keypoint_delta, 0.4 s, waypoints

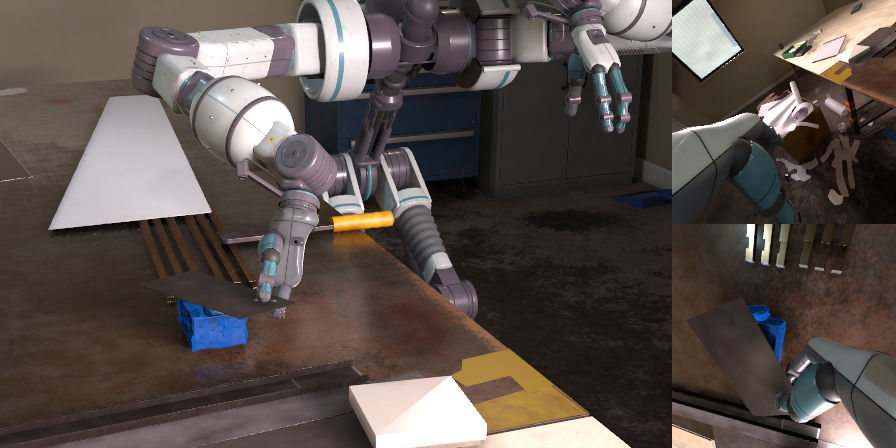R -110 619 1581, -14 21 -97, -6 97 22, 0, tips 22 51 152, 32 66 155, 7 66 154. L 481 447 2080, 0 100 0, -34 0 94, 119, tips 21 14 152, 30 -130 154, 6 -130 154. Camera 1469, 0 30 95, 100 0 0

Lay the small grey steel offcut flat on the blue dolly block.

R500498496499499500499499500t503533484i497475488m500489495 L500500500
